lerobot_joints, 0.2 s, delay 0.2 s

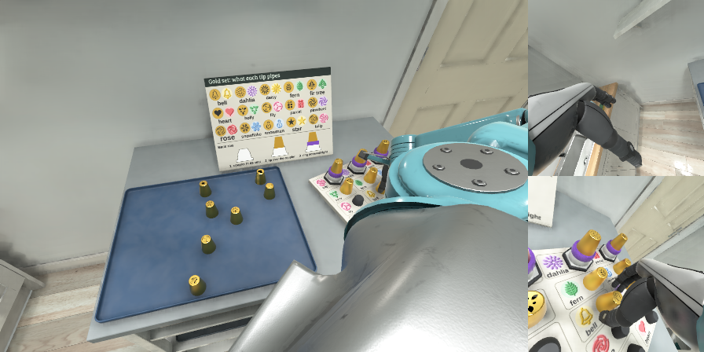R joints 82 122 -124 110 30 -51 116, 114 -677 869, 0 0 -100, -2 -100 0, 50, tips 15 14 124, 21 79 125, 4 79 126. L joints 124 26 -53 65 67 -115 31, 520 226 1426, 0 0 -100, -100 0 0, 96, tips 15 12 123, 21 -106 124, 4 -106 125. Torso joints 348. Base. Head -52 46. Camera 104 -63 1405, 43 -55 -72, -79 -62 0
{"right_j1.pos": 81.8, "right_j2.pos": 121.7, "right_j3.pos": -123.9, "right_j4.pos": 109.7, "right_j5.pos": 29.6, "right_j6.pos": -50.9, "right_j7.pos": 116.1, "right_grip.pos": 52, "right_thumb_x.pos": 15.0, "right_thumb_y.pos": 14.0, "right_thumb_z.pos": 124.0, "right_index_x.pos": 21.3, "right_index_y.pos": 79.4, "right_index_z.pos": 125.4, "right_middle_x.pos": 4.2, "right_middle_y.pos": 78.8, "right_middle_z.pos": 125.6, "left_j1.pos": 123.6, "left_j2.pos": 25.7, "left_j3.pos": -53.3, "left_j4.pos": 64.5, "left_j5.pos": 66.9, "left_j6.pos": -115.3, "left_j7.pos": 31.0, "left_grip.pos": 100, "left_thumb_x.pos": 15.2, "left_thumb_y.pos": 12.0, "left_thumb_z.pos": 123.1, "left_index_x.pos": 21.2, "left_index_y.pos": -105.7, "left_index_z.pos": 124.2, "left_middle_x.pos": 4.1, "left_middle_y.pos": -106.2, "left_middle_z.pos": 125.3, "t1.pos": 347.6, "forward.pos": 0.0, "left.pos": 0.0, "turn_left.pos": 0.0, "pan.pos": -52.0, "tilt.pos": 46.0}

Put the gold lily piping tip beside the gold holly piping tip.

{"right_j1.pos": 80.0, "right_j2.pos": 123.9, "right_j3.pos": -119.8, "right_j4.pos": 112.0, "right_j5.pos": 32.0, "right_j6.pos": -52.1, "right_j7.pos": 113.2, "right_grip.pos": 52, "right_thumb_x.pos": 15.0, "right_thumb_y.pos": 13.5, "right_thumb_z.pos": 123.9, "right_index_x.pos": 20.7, "right_index_y.pos": 79.2, "right_index_z.pos": 125.4, "right_middle_x.pos": 4.2, "right_middle_y.pos": 78.7, "right_middle_z.pos": 125.7, "left_j1.pos": 123.6, "left_j2.pos": 25.6, "left_j3.pos": -53.3, "left_j4.pos": 64.4, "left_j5.pos": 66.9, "left_j6.pos": -115.3, "left_j7.pos": 30.9, "left_grip.pos": 100, "left_thumb_x.pos": 15.2, "left_thumb_y.pos": 12.0, "left_thumb_z.pos": 123.1, "left_index_x.pos": 21.2, "left_index_y.pos": -105.7, "left_index_z.pos": 124.2, "left_middle_x.pos": 4.1, "left_middle_y.pos": -106.2, "left_middle_z.pos": 125.3, "t1.pos": 347.3, "forward.pos": 0.0, "left.pos": 0.0, "turn_left.pos": 0.0, "pan.pos": -52.0, "tilt.pos": 46.0}
